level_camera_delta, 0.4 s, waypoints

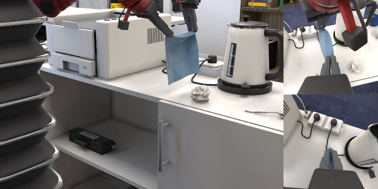R 169 179 1332, 27 82 51, 88 0 -47, 7. L 81 179 1225, 59 64 49, 64 0 -77, 2. Camera 1180, 0 29 96, 100 0 0

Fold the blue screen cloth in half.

R464535531500500500499 L464535531500500500499
